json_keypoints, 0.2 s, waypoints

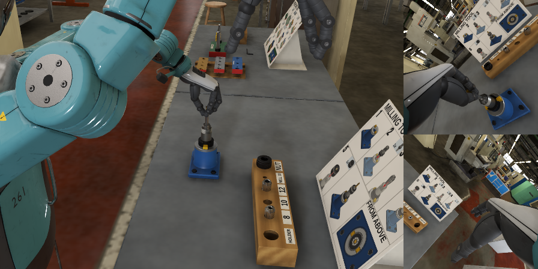R 564 -104 529, 0 0 -100, 100 0 0, 96, tips 15 -12 123, 21 106 124, 4 106 125. L 495 408 187, 9 8 -99, -100 0 -9, 0, tips 14 -41 124, 22 -47 124, 5 -58 126. Base. Camera 450 -661 691, 3 88 -48, 100 -2 3
{"right": {"points": [563.8, -103.9, 649.4, 505.8, -104.0, 529.4, 621.8, -103.9, 529.4], "thumb": [15.0, -12.0, 123.1], "index": [21.2, 105.6, 124.3], "middle": [4.0, 106.3, 125.3]}, "left": {"points": [484.2, 398.8, 305.9, 485.0, 408.0, 185.8, 504.9, 408.0, 187.6], "thumb": [13.9, -40.5, 123.6], "index": [21.7, -47.2, 124.3], "middle": [4.5, -57.7, 126.0]}, "base": [0.0, 0.0, 0.000]}

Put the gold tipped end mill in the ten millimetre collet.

{"right": {"points": [563.7, -103.9, 649.4, 505.7, -104.0, 529.4, 621.7, -103.9, 529.4]}, "left": {"points": [484.0, 399.1, 303.3, 484.9, 408.2, 183.2, 504.8, 408.2, 185.1], "thumb": [16.3, -53.6, 118.6], "index": [20.5, -41.3, 121.7], "middle": [4.9, -49.8, 122.3]}}
